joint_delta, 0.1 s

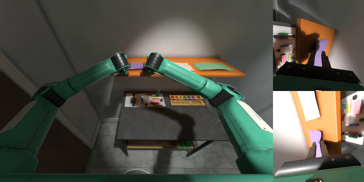R joints 76 26 -67 102 -151 87 154, 735 -87 448, 82 -1 -57, -57 1 -82, 16. L joints 76 26 -66 102 -151 87 154, 735 82 449, 82 0 -57, 57 0 82, 21. Torso joints 756. Base. Head 0 43. Camera 141 0 772, 73 0 -68, 0 -100 0

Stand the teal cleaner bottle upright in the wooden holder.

R504504506523507522505504 L504503505521506521505499 B500500500 E501500
